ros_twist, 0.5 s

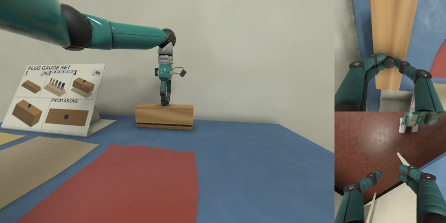R 315 -320 1005, 1 1 -100, 0 100 1, 36, tips 0 -27 146, 12 26 147, -12 26 147. L 546 466 971, -1 4 -100, -79 -62 -1, 16, tips 0 17 145, 12 -17 146, -12 -15 146. Base. Head 46 14. Camera 173 67 1065, 68 69 -25, 72 -70 0

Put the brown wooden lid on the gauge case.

right_twist: {linear: {x: 0.000, y: 0.000, z: 0.000}, angular: {x: 0.00, y: 0.00, z: 0.00}}
right_gripper: {position: 0.037}
right_thumb: {thumb_x: 0.000, thumb_y: 0.000, thumb_z: 0.000}
right_index: {index_x: 0.000, index_y: 0.000, index_z: 0.000}
right_middle: {middle_x: 0.000, middle_y: 0.000, middle_z: 0.000}
left_twist: {linear: {x: 0.000, y: 0.000, z: -0.015}, angular: {x: 0.00, y: -0.02, z: 0.00}}
left_gripper: {position: 0.001}
left_thumb: {thumb_x: 0.000, thumb_y: 0.000, thumb_z: 0.000}
left_index: {index_x: 0.000, index_y: 0.000, index_z: 0.000}
left_middle: {middle_x: 0.000, middle_y: 0.000, middle_z: 0.000}
cmd_vel: {linear: {x: 0.000, y: 0.000}, angular: {z: 0.000}}
head: {pan: 0.00, tilt: 0.00}
